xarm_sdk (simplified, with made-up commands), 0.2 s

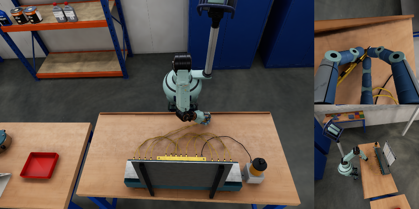R 322 180 32, -30 73 -62, 68 61 39, 9, tips 0 -14 146, 9 5 144, -12 7 146. Base. Camera 1204 -18 1310, -62 -11 -78, -6 99 -10
arm.set_servo_cartesian([321.6, 180.2, 32.2, 147.5, -42.8, 155.3])
arm.set_gripper_position(56)
arm.move_thumb(0.0, -13.9, 145.5)
arm.move_index(8.9, 4.8, 144.4)
arm.move_middle(-11.9, 7.4, 145.9)
base.move(0.0, 0.0, 0.0)

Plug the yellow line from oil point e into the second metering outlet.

arm.set_servo_cartesian([334.8, 160.4, 34.8, 144.3, -45.0, 160.6])
arm.set_gripper_position(38)
arm.move_thumb(0.0, -11.8, 144.6)
arm.move_index(8.7, 4.8, 143.8)
arm.move_middle(-10.1, 3.8, 145.1)
